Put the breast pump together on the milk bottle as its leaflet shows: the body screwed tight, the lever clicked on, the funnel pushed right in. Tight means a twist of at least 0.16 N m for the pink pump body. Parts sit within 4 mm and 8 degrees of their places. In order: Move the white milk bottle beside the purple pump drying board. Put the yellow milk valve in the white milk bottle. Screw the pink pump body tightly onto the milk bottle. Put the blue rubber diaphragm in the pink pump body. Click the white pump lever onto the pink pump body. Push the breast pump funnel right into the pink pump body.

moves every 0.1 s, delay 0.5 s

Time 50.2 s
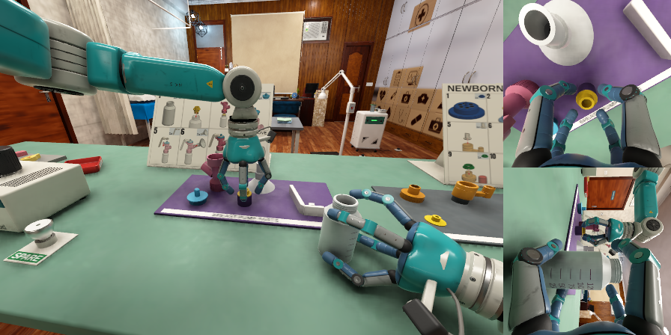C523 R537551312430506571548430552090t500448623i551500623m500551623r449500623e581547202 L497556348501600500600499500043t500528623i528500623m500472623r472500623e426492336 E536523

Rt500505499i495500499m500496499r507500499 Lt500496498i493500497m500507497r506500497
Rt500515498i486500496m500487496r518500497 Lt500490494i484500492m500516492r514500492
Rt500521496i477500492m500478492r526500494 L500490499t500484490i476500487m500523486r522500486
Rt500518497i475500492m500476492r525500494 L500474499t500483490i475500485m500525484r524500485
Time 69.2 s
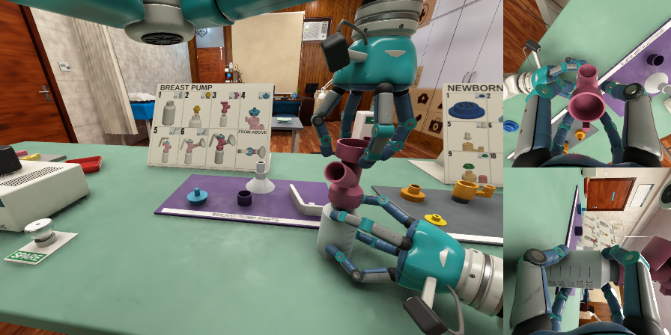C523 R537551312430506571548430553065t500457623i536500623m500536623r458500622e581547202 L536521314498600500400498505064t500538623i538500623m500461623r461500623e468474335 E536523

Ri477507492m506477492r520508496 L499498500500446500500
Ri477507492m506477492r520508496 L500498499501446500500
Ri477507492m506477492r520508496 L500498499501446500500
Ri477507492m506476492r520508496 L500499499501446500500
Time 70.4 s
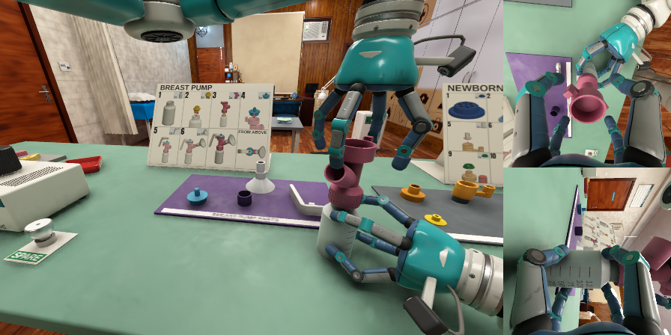C523 R537551312430506571547430553065t500457623i536500623m500535623r458500622e581547202 L536521314499600499574500432087t500550623i550500623m500450623r451500624e468473335 E536523

Ri477507493m506477492r520508496 L499498500501446501500
Ri477507493m506477492r520508496 L500498500501445500500
Ri477507493m506476492r520508496 L500498499501446500500
Ri477507493m506476492r520508496 L500499499501446500500
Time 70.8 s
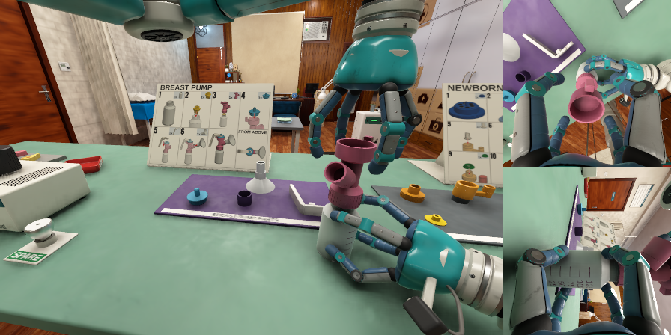C523 R537551312430506571547430553065t500457622i536500623m500535623r458500622e581547202 L536521314499600499600501508087t500550623i550500623m500450623r451500624e468473335 E536523

Ri477507493m506477492r520508496 L500499499501446500500
Ri477507493m506477492r520508496 L499498500501462500500
Ri477507493m506477492r520508496 L499498500500485500500
Ri477507493m506476492r520508496 L500499499500497500500
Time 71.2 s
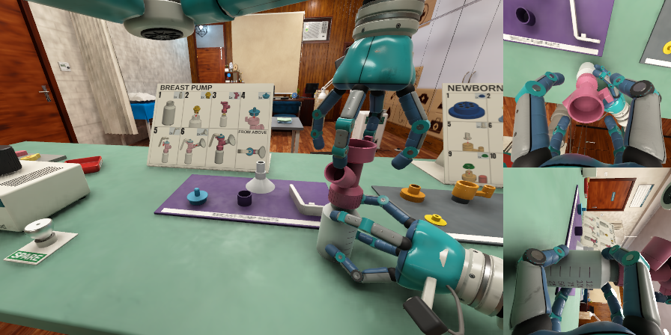C523 R537551312430506571547430553065t500457622i536500623m500536623r458500622e581547202 L536521314499600500561501579087t500550623i550500623m500450623r451500624e468472334 E536523

Ri477507493m506476492r520508496 L500499499
Ri477507493m506477492r520508496 Lt500497500i499500500m500501500r501500500
Ri477507492m506477492r520508496 L499497499t500489500i490500500m500510500r509500500
Ri477507492m507476492r520508496 L498496499t500488500i488500500m500512500r511500500
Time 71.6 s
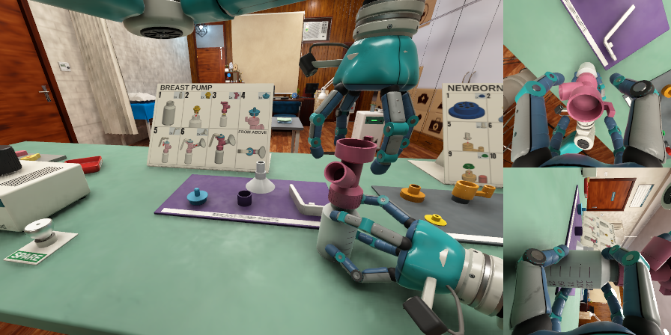C523 R537551312430506571547430553065t500457622i536500623m500536623r458500622e581547202 L536521314499600501493499600087t500550623i550500623m500450623r451500624e468472334 E536523

Ri477507493m507476492r520508496 Lt500489500i488500500m500512500r511500500
Ri477507493m507476492r519508496 Lt500488500i488500500m500512500r512500500
Ri477507493m507477492r519508496 Lt500488500i488500500m500512500r513500500
Ri477507492m507477492r519508496 Lt500487500i488500500m500513500r513500500
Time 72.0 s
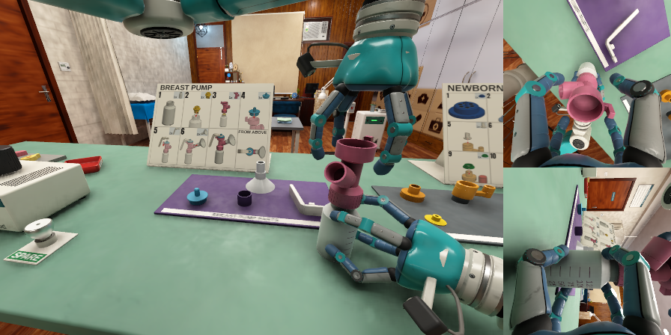C523 R537551312430506571547430553065t500457622i536500623m500535623r458500622e581547202 L536521314499600501490499600085t500549623i550500623m500451623r451500624e468472334 E536523

Ri477507492m507477492r520508496 Lt500487500i487500500m500513500r514500500
Ri477507493m507476492r520508496 Lt500500499i487500500m500507500r514500500
Ri477507493m507476492r519508496 Lt500494497i493500497m500509496r508500496
Ri477507493m507477492r519508496 L499499499500501500500t500487494i484500492m500518492r517500491
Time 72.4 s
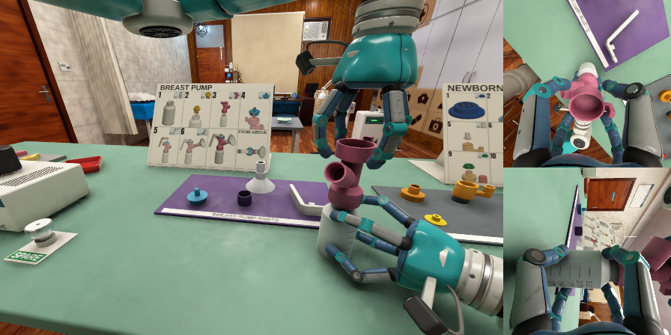C523 R537551312430506571547430553065t500457622i536500623m500535623r458500622e581547202 L536521313499600501491499600059t500536623i537500623m500463624r462500624e468472335 E536523

Ri477507493m507477492r519508496 L499499500499516500500t500480491i476500487m500525487r525500486
Ri478507493m507476492r519508496 L500499500499538500500t500481492
Ri477507492m507476492r519508496 L500498499499551500500r524500489
Ri476507492m507476492r519508496 L499498498500554500500t500483493
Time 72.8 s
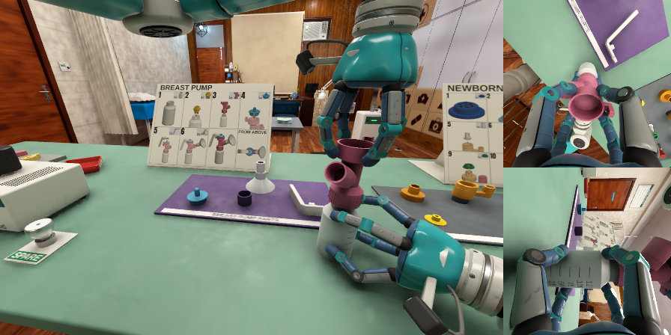C523 R537551312430506571547429553065t500457622i536500623m500535623r458500622e581547202 L536520313499600501491499600043t500528625i529500625m500471625r472500626e468472335 E536523

Ri477507492m507477492r519508496 L499498499499554500500
Ri478507493m507477492r519508496 L499498500499555500500
Ri477507493m507477492r519508496 L499498500499554500500
Ri476507492m507477492r519508496 L499498500499554500500
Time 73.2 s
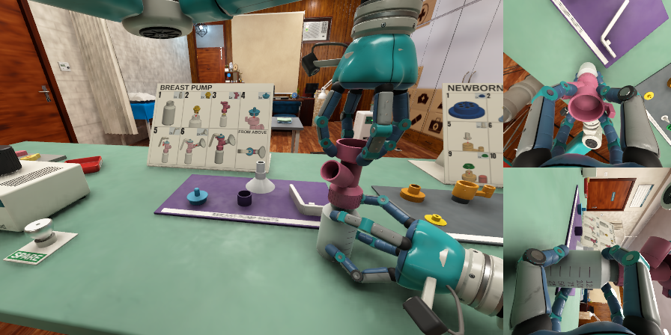C523 R537551312430506571547430553065t500457622i536500623m500535623r458500622e581547202 L536521314499600500518500598041t500527623i528500623m500472623r473500623e467472335 E536523

Ri476507492m507477492r519508496 L499498500499554500500
Ri476507492m507477492r519508496 L499498499499555500500
Ri477507492m507477492r519508496 L499498499499554500500
Ri477507493m507477492r519508496 L499498500499554500500
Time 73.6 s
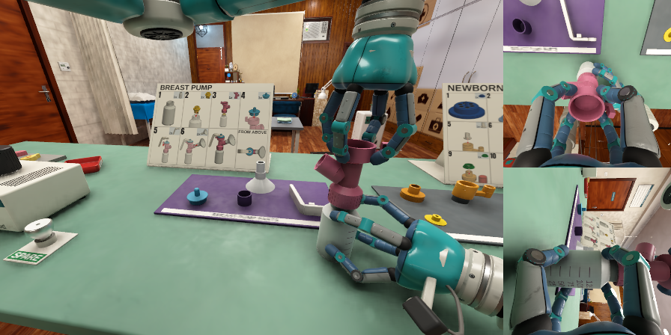C523 R537551312430506571547430553065t500457622i536500623m500535623r458500622e581547202 L536521314499600500585501553041t500527623i528500623m500472623r473500623e468472334 E536523

Ri477507492m507476492r519508496 L499498500499554500500
Ri476507492m507477492r519508496 L500498500499554500500
Ri476507492m507477492r519508496 L500498500499554500500
Ri476507492m507477492r519508496 L500498500499555500500
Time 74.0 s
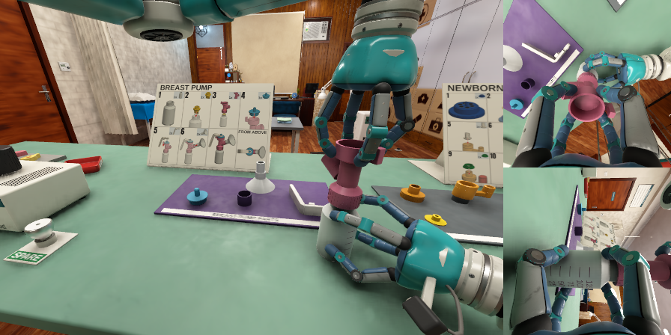C523 R537551312430506571547430553065t500457622i536500623m500535623r458500622e581547202 L536521314499600499597501474041t500527623i528500623m500472623r473500623e468473335 E536523

Ri476507492m507477492r519508496 L499498500499554500500
Ri476507492m507477492r519508496 L499498499499554500500
Ri476507492m507477492r519508496 L500498499500555500500
Ri477507493m507476492r519508496 L500498500500555500500
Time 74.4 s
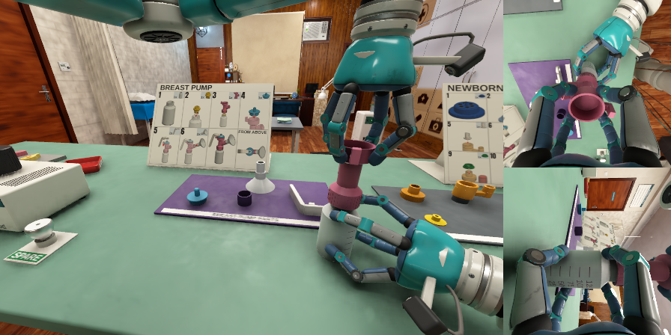C523 R537551312430506571548430553065t500457622i536500623m500535623r458500622e581547202 L536521314498600499546500411041t500527623i528500623m500472623r473500623e467473335 E536523

Ri477507492m507477492r519508496 L500498500499554500500
Ri476507492m507477492r519508496 L500498500499554500500
Ri476507492m507477492r519508496 L500498499499554500500
Ri476507492m507477492r519508496 L500498499499554500500
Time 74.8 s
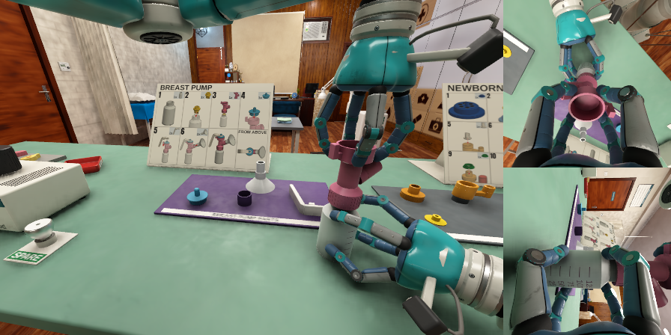C523 R537551312430506571548430553065t500457622i536500623m500535623r458500622e581547202 L536521314498600499466499406041t500527623i528500623m500472623r473500623e467474335 E536523

Ri477507493m507476492r519508496 L499498500500538500500
Ri477507492m507477492r519508496 L499497500500516500500
Ri476507492m507477492r519508496
Ri476507492m507477492r519508496 L500497499
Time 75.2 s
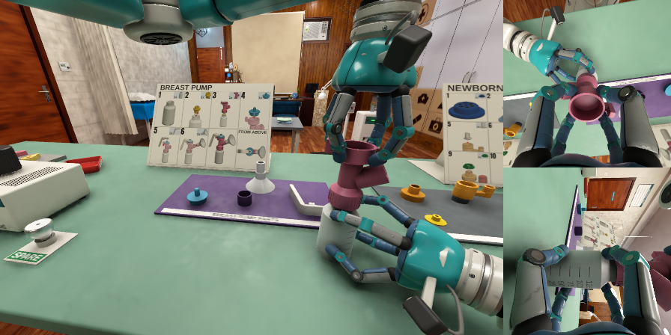C523 R537551312430506571548430553065t500457622i536500623m500535623r458500622e581547202 L536521313498600500408498461041t500527623i528500623m500472623r473500623e467474335 E536523

Ri477507492m507477492r519508496
Ri477507493m507476492r519508496
Ri477507492m507476492r519508496
Ri477507492m507477492r519508496 L500496499
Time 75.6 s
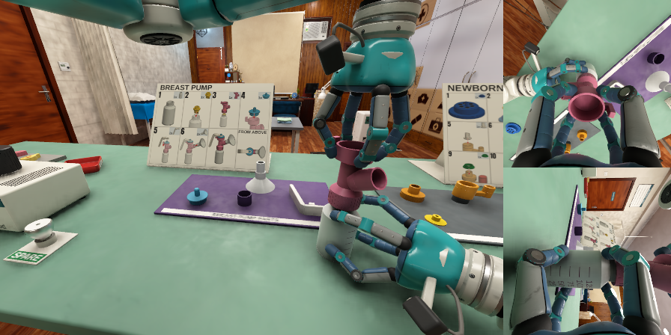C523 R537551312430506571548430553065t500457622i536500623m500535623r458500622e581547202 L536522313498600500401498515041t500527623i528500623m500472623r473500623e467474335 E536523

Ri477507492m507477492r519508496
Ri477507493m507477492r519508496
Ri477507493m507477492r519508496
Ri477507493m507477492r519508496
Ri477507493m507477492r519508496 Lt500488496i485501494m500516494r516501494
Ri477507493m507477492r519508496 Lt500497499i496500499m500504499r504500499
Ri477507493m507476492r519508496 Lt500501500i501500500m500499500r499500500
Ri477507493m507477492r519508496 L499497499t500502500i502500500m500498500r498500500
Ri477507493m507477492r519508496 L499497499t500503500i503500500m500497500r497500500
Ri477507493m507477492r519508496 Lt500505500i505500500m500495500r494500500
Ri477507493m507477492r519508496 L500499499500493500500t500513500i513500500m500488500r487500499
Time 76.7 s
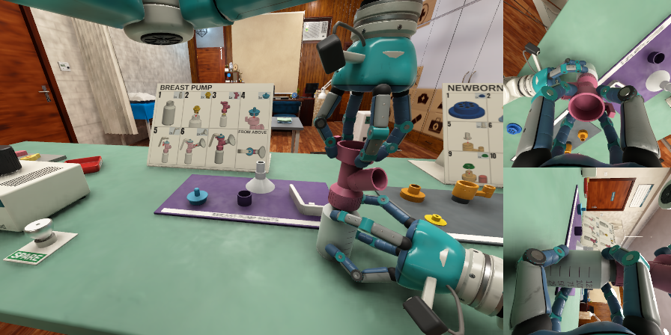C523 R537551312430506571548430553065t500457622i536500623m500535623r458500622e581547202 L536521313498600500401498515042t500527623i528500623m500472623r473500624e467474335 E536523

Ri477507492m507477492r519508496 L500499500501472500500t500519500i519500500m500481500r481500499
Ri477507492m507477492r519508496 L499499500501453500500
Ri477507492m507477492r519508496 L499499499501445500500m500490499
Ri477507493m507477492r519508496 L500499499500443500500
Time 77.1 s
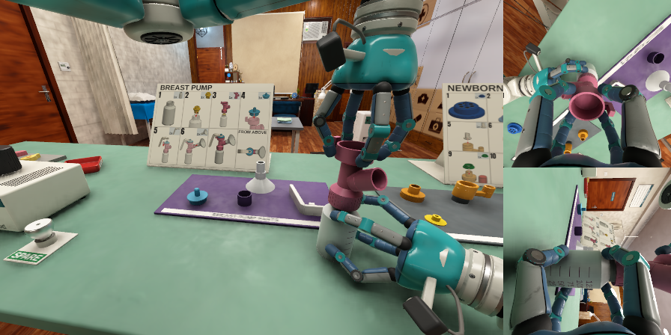C523 R537551312430506571548430553065t500457622i536500623m500535623r458500622e581547202 L536521313498600500401498515048t500530624i531500623m500469624r470500624e467474335 E536523

Ri477507493m507477492r519508496 L500498499500444500500
Ri477507493m507477492r519508496 L500498499501444500500
Ri477507492m508477492r519508496 L499498500501444501500
Ri477507492m508477492r519508496 L500499500501444500500
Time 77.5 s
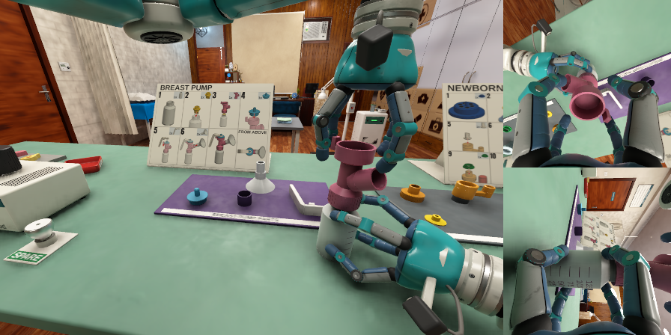C523 R537551312430506571548430553065t500457622i536500623m500535623r458500622e581547202 L536521313498600500406498466083t500548624i548500624m500452624r452500623e467473335 E536523

Ri477507492m508477492r519508496 L500499500501443500500
Ri477507493m508477492r519508496 L500498500501443500500
Ri477507493m508477492r519508496 L499498500501444500500
Ri477507492m508477492r519508496 L499498499501444500500
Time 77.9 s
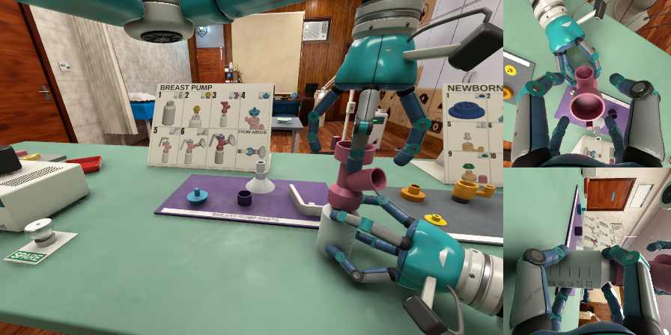C523 R537551312430506571547430553065t500457622i536500623m500535623r458500622e581547202 L536521313498600500464499407087t500550624i550500623m500450623r450500623e468473335 E536523

Ri477507492m508477492r519508496 L499498499501444500500
Ri477507492m508477492r519508496 L500498499501444500500
Ri477507493m508476492r519508497 L500499500501444500500
Ri477507493m508477492r519508497 L500499500501444500500
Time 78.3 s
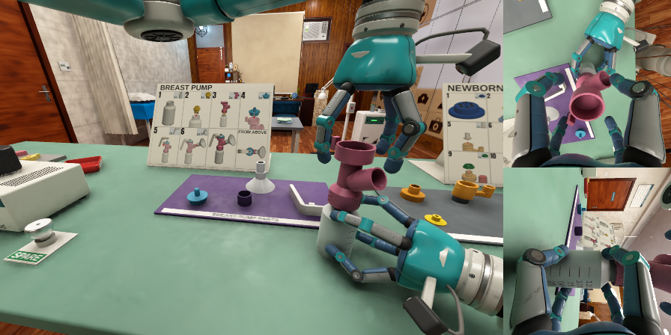C523 R537551312430506571547430553065t500457622i536500623m500535623r458500622e581547202 L536521314498600499548500412087t500550624i550500623m500450623r450500623e468473335 E536523

Ri477507492m508477492r519508496 L500498500501444500500
Ri477507492m508477492r519508496 L500498500501444500500
Ri477507492m508476492r519508496 L499498499501444500500
Ri477507493m508477492r519508496 L499498499501444500500
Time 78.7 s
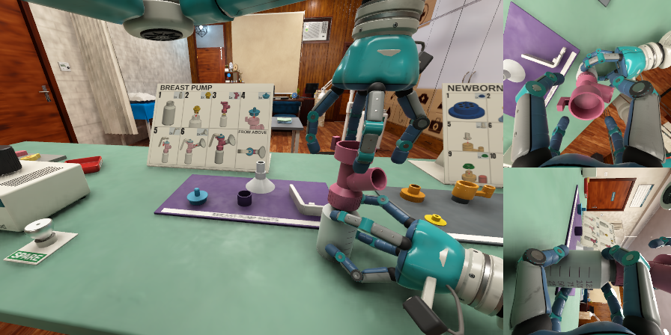C523 R537551312430506571547430553065t500457622i536500623m500535623r458500622e581547202 L536521314499600499598501479087t500550624i550500623m500450623r450500623e468473335 E536523

Ri477507493m508477492r519508496 L500498499501443500500
Ri477507492m508477492r519508496 L500499500500451500500
Ri477507492m508476492r519508496 L500499500500473500500
Ri477507492m508476492r519508496
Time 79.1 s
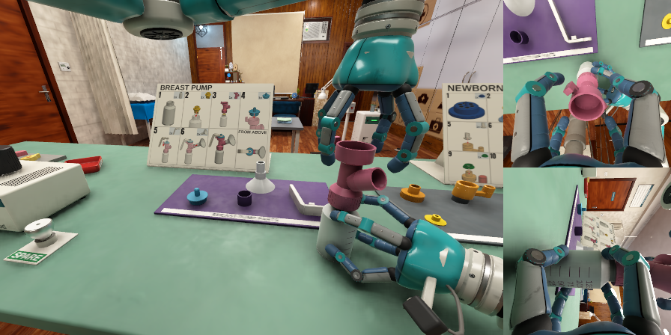C523 R537551312430506571547430553065t500457622i536500623m500535623r458500622e581547202 L536521314499600500581501559087t500550624i550500623m500450623r450500623e468472335 E536523

Ri477507493m508477492r519508496
Ri477507493m508477492r519508496 L500498499500500500500
Ri477507493m508477492r519508496
Ri477507492m508476492r519508496
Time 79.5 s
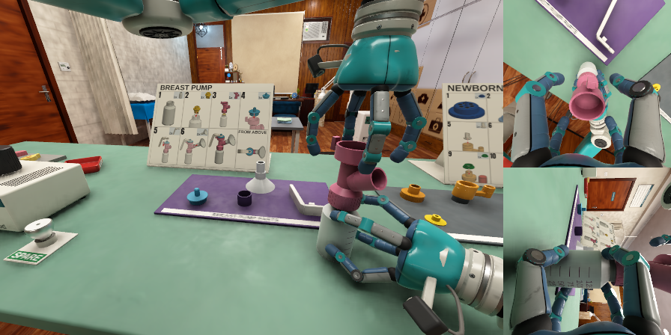C523 R537551312430506571547430553065t500457622i536500623m500535623r458500622e581547202 L536521313499600500518500598087t500550624i550500623m500450623r450500623e467472335 E536523

Ri477507492m508476492r519508496
Ri477507493m508477492r519508496
Ri477507493m508477492r519508496 L499500500
Ri477507492m508477492r519508496
Ri477507492m508477492r519508496
Ri477507492m508476492r519508496
Ri477507492m508476492r519508496
Ri477507493m508477492r519508496 Lt500498500i499500500m500502500r502500500
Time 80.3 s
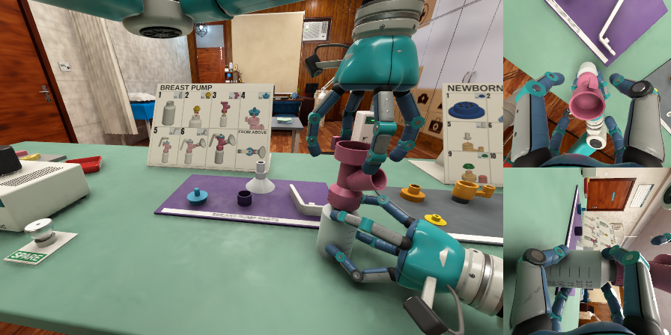C523 R537551312430506571547430553065t500457622i536500623m500535623r458500622e581547202 L536521313499600500515500599087t500550624i550500623m500450623r450500623e468472335 E536523

Ri477507493m508477492r519508496 L500498500t500490500i490500500m500510500r510500500
Ri477507493m508477492r519508496 L500497500t500488500i489500500m500512500r512500500
Ri477507492m508476492r519508496 L500497499i489500499m500512500r512500500
Ri477507493m508476492r519508496 Lt500488499i488500499m500512500r512500500
Ri477507493m508477492r519508496 Lt500487500i488500500m500512500r512500500
Ri477507493m508477492r519508496 Lt500487500i489500500m500512500r512500500
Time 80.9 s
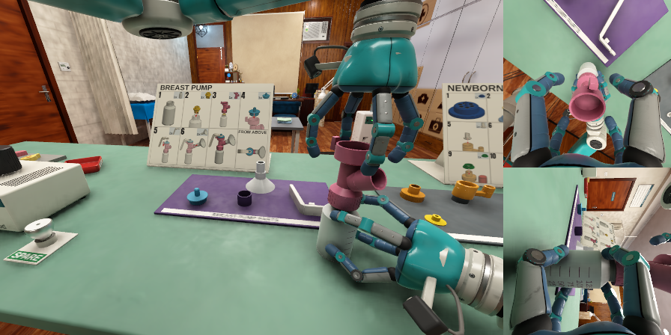C523 R537551312430506571547430553065t500457622i536500623m500535623r458500622e581547202 L536522313499600500515500599085t500549624i550500623m500450623r451500623e467472335 E536523

Ri477507492m508477492r519508496 Lt500488500i489500500m500512500r512500500
Ri478507493m508476492r519508496 Lt500501499i488500500m500512500r512500500
Ri477507493m508476492r519508496 Lt500494498i495500499m500506498r506500498
Ri477507493m508477492r519508496 Lt500487494i486500494m500515493r514500493
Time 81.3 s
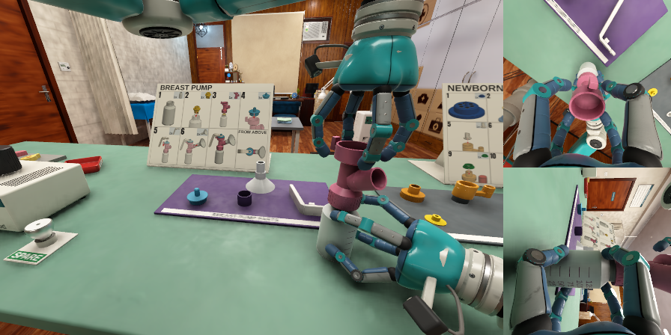C523 R537551312430506571547430553065t500457622i536500623m500535623r458500622e581547202 L536521313499600500515500599056t500534623i536500623m500465623r465500623e468472335 E536523

Ri477507493m508477492r519508496 L500500500500516500500t500480492i478500489m500522489r522500488
Ri477507493m508476492r519508496 L500500500500538500500t500481492i477500489m500524489r524500489
Ri477507493m508476492r519508496 L499499499499550500500
Ri476507492m508477492r519508496 L499498499499553500500
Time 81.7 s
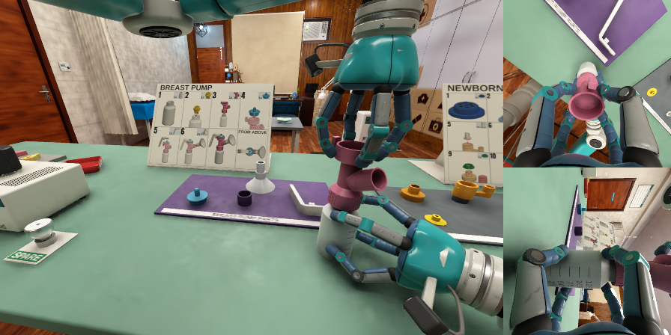C523 R537551312430506571547429553065t500457622i536500623m500535623r458500622e581547202 L536521313499600500515500599044t500529624i529500624m500472625r472500625e468472335 E536523

Ri477507493m508477492r519508496 L500498500499554499500
Ri477507493m508477492r519508496 L500499500499554499500
Ri477507492m508477492r519508496 L499499500499553500500
Ri476507492m508477492r519508496 L499499499499554500500
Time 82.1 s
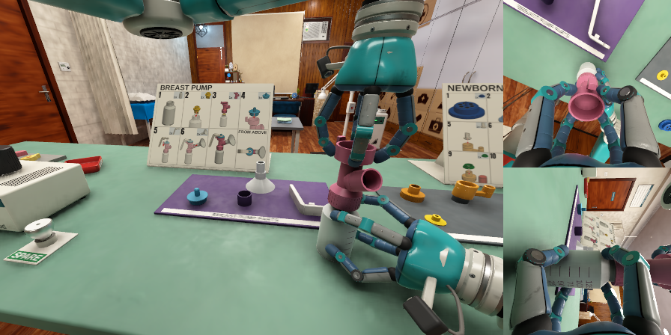C523 R537551312430506571547430553065t500457622i536500623m500535623r458500622e581547202 L536521314499600500550500587041t500527623i528500623m500472623r473500623e468472335 E536523

Ri476507492m508477492r519508496 L500499499499554500500
Ri477507493m508476492r519508496 L500499500499554500500
Ri477507493m508477492r519508496 L500499500499553499500
Ri476507492m508477492r519508496 L500499500499553499500
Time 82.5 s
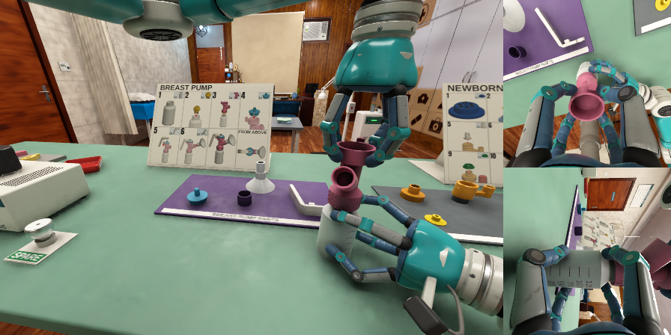C523 R537551312430506571547430553065t500457622i536500623m500535623r459500622e581547202 L536522314499600499597501523041t500527623i528500623m500472623r473500623e468473335 E536523

Ri476507492m508477492r519508496 L500499500499554500500
Ri476507492m508477492r519508496 L500499500499554500500
Ri476507492m508477492r519508496 L500499499499553500500
Ri476507492m508477492r519508496 L499499499499553500500
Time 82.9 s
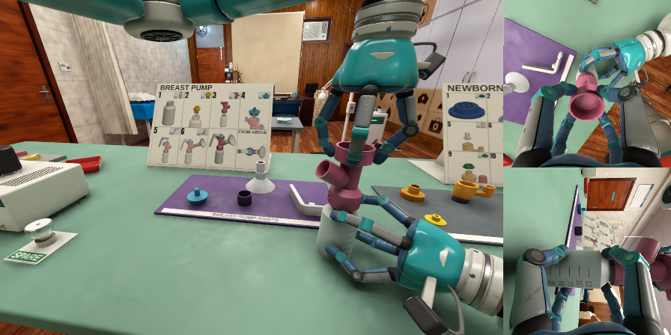C523 R537551312430506571548430553065t500457622i536500623m500535623r459500622e581547202 L536522314499600499577500437041t500527623i528500623m500472623r473500623e468473335 E536523

Ri477507493m508477492r519508496 L500499499499554500500
Ri477507493m508476492r519508496 L500499500499554500500
Ri477507492m508477492r519508496 L500499500499553500500
Ri476507492m508477492r519508496 L499499499499553500500
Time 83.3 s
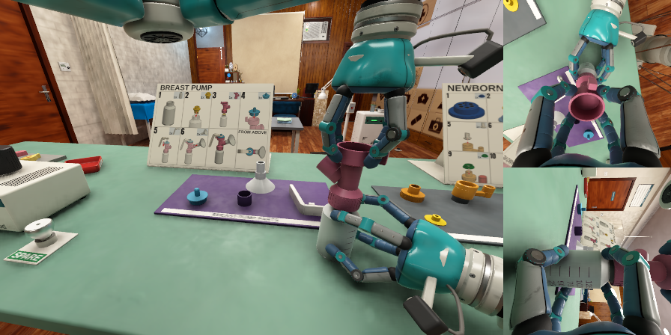C523 R537551312430506571548430553065t500457622i536500623m500535623r459500622e581547202 L536522314498600499517499401041t500527623i528500623m500472623r473500623e468473335 E536523

Ri476507492m508477492r519508496 L499499499499546500500
Ri477507493m508476492r519508496 L500499500499536500500
Ri477507493m508476492r519508496 L500498500500527500500
Ri476507492m508477492r519508496 L500498499500519500500
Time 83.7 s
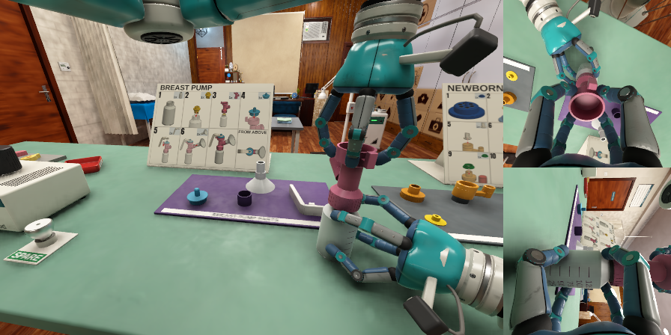C523 R537551312430506571548430553065t500457622i536500623m500535623r459500622e581547202 L536522313498600500440498420041t500527623i528500623m500472623r473500623e468474335 E536523

Ri476507492m508477492r519508496 L500499499500514500500
Ri476507492m508477492r519508496 L500499500499510500500
Ri476507492m508478492r519508496 L499499500499506500500
Ri476507492m508478492r519508496 L499498499500504500500
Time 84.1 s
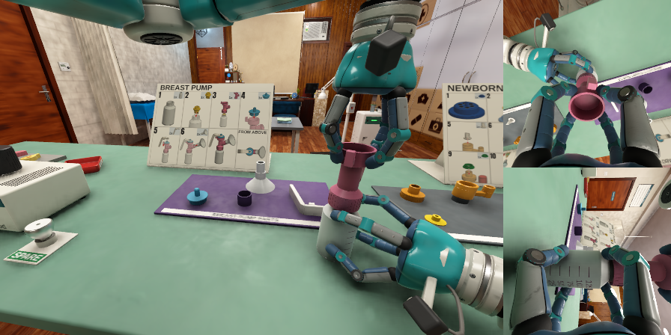C523 R537551312430506571548430553064t500457622i536500623m500535623r459500622e581547202 L536522313498600500404498471041t500527623i528500623m500472623r473500623e467474335 E536523

Ri476507492m508478492r519508496 L500498499500503501500
Ri477507493m508478493r519508497 L500498499500503501500
Ri476507493m508478493r519508497 L499498500500503500500
Ri477507493m508478493r519508497 L499498500500503500500
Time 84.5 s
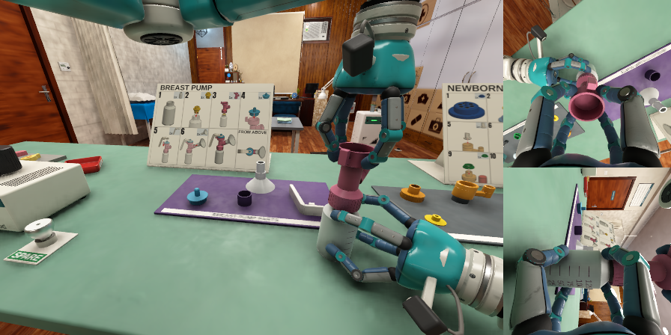C523 R537551312430506571548430552064t500457622i536500623m500535623r459500622e581547202 L536522313498600500401498489041t500527623i528500623m500472623r473500623e467474335 E536523

Ri475507492m508478493r519508497 L499498499500503500500
Ri476507492m508478493r519508497 L500498499500503500500
Ri477507492m508477492r519508496 L500498500500503500500
Ri476507492m508478493r519508497 L499498500500503500500
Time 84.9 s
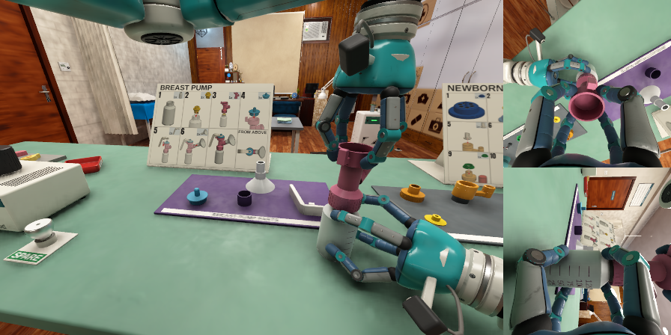C523 R537551312430506572548430552064t500457622i536500623m500535623r459500622e581547202 L536522313498600500400498493041t500527623i528500623m500472623r473500623e468474335 E536523

Ri476507492m508478493r519508497 L499498499500504500500
Ri476507492m508478493r519508497
R500499500500500500500i476507492m508477493r519508497 L500499500500499500500
Ri476507492m508477493r519508497
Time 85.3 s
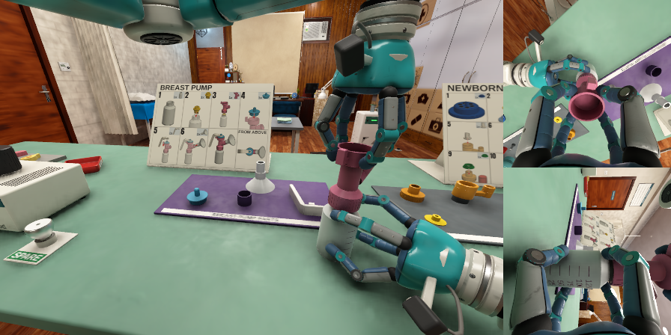C523 R537551312430506572548430552064t500457622i536500623m500535623r459500622e581547202 L536522313498600500400498496041t500527623i528500623m500472623r473500623e467474335 E536523

Ri475507492m508477492r519508497
Ri476507492m508477493r519508497
Ri476507492m508477493r519508497
Ri477507492m508477492r519508496 Lt500487495i483501493m499518492r518501492
